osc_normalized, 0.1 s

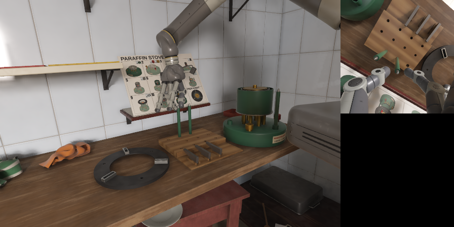R 579 345 178, -7 -8 -99, -79 62 0, 32, tips 0 -29 176, 30 124 157, 0 27 178, -30 119 162. Base. Camera -228 487 355, 96 -12 -25, -14 -99 -6

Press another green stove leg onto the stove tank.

[0.002, -0.003, -0.015, 0.000, 0.000, 0.000, 0.58, 0.000, 0.000, 0.000, 0.000, 0.000, 0.000, 0.000, 0.000, 0.000, 0.000, 0.000, 0.000, 0.000, 0.000, 0.000]
